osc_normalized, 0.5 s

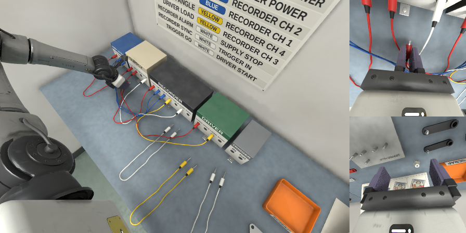R 356 -446 957, 0 0 -100, 0 100 0, 94. L 341 613 884, 37 4 -93, 9 -100 0, 12. Base. Head 50 62. Camera 202 49 1511, 30 36 -88, 77 -64 0

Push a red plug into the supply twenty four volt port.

[0.000, 0.000, 0.000, 0.000, 0.000, 0.000, -1.00, 0.117, 0.013, -0.013, 0.000, 0.000, 0.000, 1.00, 0.000, 0.000, 0.000, 0.000, 0.000]
